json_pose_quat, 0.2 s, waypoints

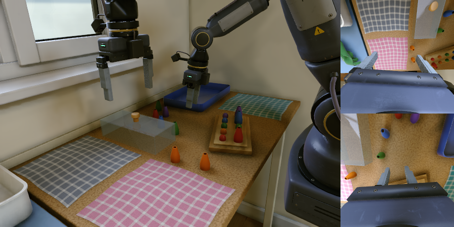R 541 16 102, 12 7 -99, 27 -96 -4, 41. L 486 323 235, 0 0 -100, 0 -100 0, 110. Base. Camera 24 669 397, 64 -67 -37, -73 -68 -4
{"right": {"position": [0.541, 0.016, 0.102], "rotation": [0.028, -0.989, -0.133, -0.066], "gripper": 0.041}, "left": {"position": [0.486, 0.323, 0.235], "rotation": [0.001, 1.000, 0.000, -0.001], "gripper": 0.110}, "base": [0.000, 0.000, 0.000]}

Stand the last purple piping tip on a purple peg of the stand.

{"right": {"position": [0.584, 0.010, 0.102], "rotation": [0.033, -0.976, -0.197, -0.082], "gripper": 0.046}}
